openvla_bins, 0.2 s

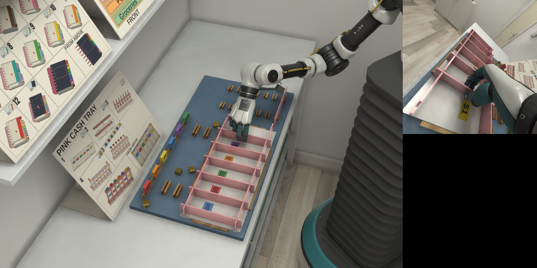R 151 5 1709, -4 76 65, -34 60 -72, 12, tips 14 33 124, 24 60 125, 5 60 125, -10 41 59, -22 41 53. Base. Camera 1261, -2 -71 -70

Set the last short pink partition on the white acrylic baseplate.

128 118 119 128 128 128 32 128 128 128 128 128 128 129 129 128 128 127 131 128 128 130 128 128 128
